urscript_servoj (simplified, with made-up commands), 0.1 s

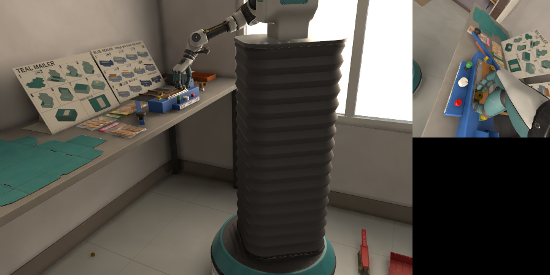R joints -22 62 99 84 -41 -43, 337 -449 865, 0 -1 -100, 81 59 0, 30, tips 15 24 124, 24 69 125, 6 70 125, -10 41 66, -21 39 60. Torso joints 459. Base. Camera 395 1231 1277, -9 -92 -38, -99 11 -5
servoj([-0.3897, 1.0837, 1.7193, 1.4691, -0.7197, -0.7499])
rq_move(175)
set_thumb([0.015, 0.024, 0.124])
set_index([0.024, 0.069, 0.125])
set_middle([0.006, 0.070, 0.125])
set_ring([-0.010, 0.041, 0.066])
set_little([-0.021, 0.039, 0.060])
set_torso([0.459])
set_base([0.000, 0.000, 0.0000])

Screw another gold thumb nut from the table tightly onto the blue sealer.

servoj([-0.1991, 1.0118, 1.5693, 1.6182, -1.0529, -1.1905])
set_thumb([0.016, 0.024, 0.124])
set_little([-0.021, 0.039, 0.059])
set_base([0.000, 0.000, -0.0001])
